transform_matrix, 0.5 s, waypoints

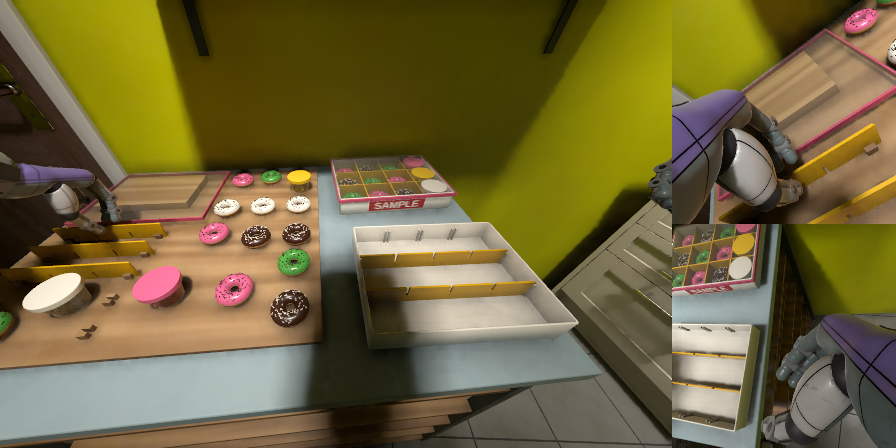R 411 -440 181, -41 68 -61, 81 -3 -59, 39, tips 15 20 124, 21 74 125, 4 74 125, -12 75 122. L 569 403 53, 4 0 -100, -100 -1 -4, 16, tips 15 -31 124, 24 -62 125, 6 -62 125, -10 -40 66. Base. Camera 222 -6 320, 76 -5 -65, -7 -100 0
right matrix: 0.418 0.810 -0.412 0.411 0.734 -0.035 0.678 -0.440 0.534 -0.586 -0.609 0.181; gripper: 0.039; thumb: 0.015 0.020 0.124; index: 0.021 0.074 0.125; middle: 0.004 0.074 0.125; ring: -0.012 0.075 0.122
left matrix: 0.013 -0.999 0.036 0.569 -1.000 -0.013 0.001 0.403 0.000 -0.036 -0.999 0.053; gripper: 0.016; thumb: 0.015 -0.031 0.124; index: 0.024 -0.062 0.125; middle: 0.006 -0.062 0.125; ring: -0.010 -0.040 0.066
base: 0.000 0.000 0.000

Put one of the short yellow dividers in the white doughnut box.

right matrix: 0.418 0.810 -0.412 0.411 0.734 -0.035 0.678 -0.440 0.535 -0.586 -0.609 0.181; thumb: 0.015 0.020 0.125
left matrix: 0.013 -0.999 0.037 0.569 -1.000 -0.013 0.001 0.403 0.000 -0.037 -0.999 0.037; gripper: 0.014; thumb: 0.015 -0.032 0.124; index: 0.024 -0.061 0.125; middle: 0.006 -0.061 0.125
